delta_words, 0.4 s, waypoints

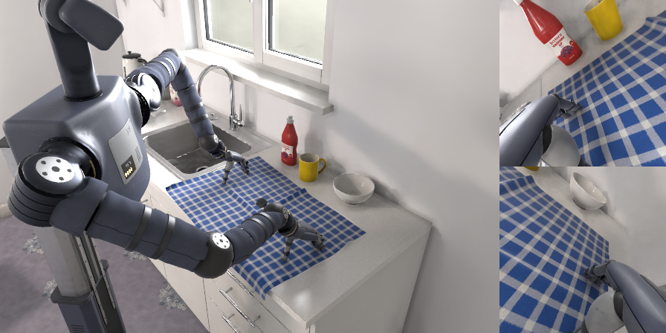R 136 865 903, 1 100 0, 86 -1 51, 96, tips 15 -13 123, 21 106 124, 4 106 125, -13 107 122, -28 104 102. L -81 864 1336, 0 100 0, -78 0 -63, 96, tips 15 12 123, 21 -105 125, 4 -107 125, -13 -107 121, -28 -104 102. Camera 1789, -1 52 85, 100 3 0

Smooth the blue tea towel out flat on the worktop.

R right 17 down 3 away 5 ccw 1 tipleft 1t500501500m500500500 L right 1 tipaway 0t500500500i500498499r500500500l500500500
